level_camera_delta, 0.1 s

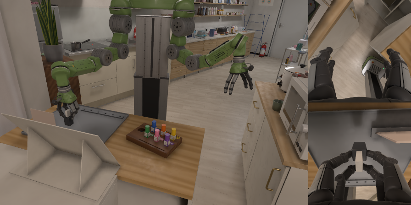R -427 565 982, 2 100 8, -95 0 31, 28, tips 18 -22 146, 18 22 146, -18 7 144, -18 -3 144. L 482 419 1075, 14 98 -15, -91 6 -41, 126, tips 18 74 147, 18 -74 147, -18 -74 147, -18 74 147. Base. Camera 672, 2 43 90, 100 -4 0

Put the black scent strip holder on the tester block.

R520488500499510501485t500519493i500474490m500480490r500519489 L500500500 B500500500
